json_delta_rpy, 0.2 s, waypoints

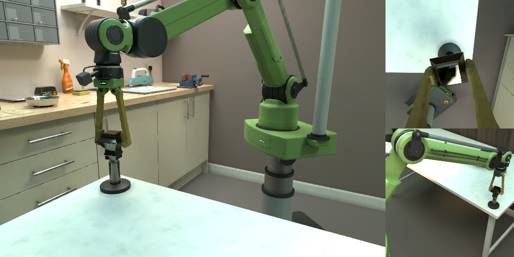R 800 417 132, 0 0 -100, 84 -54 0, 61. Camera 791 1127 332, -27 -93 -24, -96 27 1

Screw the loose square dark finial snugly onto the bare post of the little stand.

{"arm": {"position": {"x": 1.0, "y": -0.1, "z": -4.3}, "rotation": {"roll": 0.0, "pitch": 0.1, "yaw": -15.0}, "grip": 0.95}}
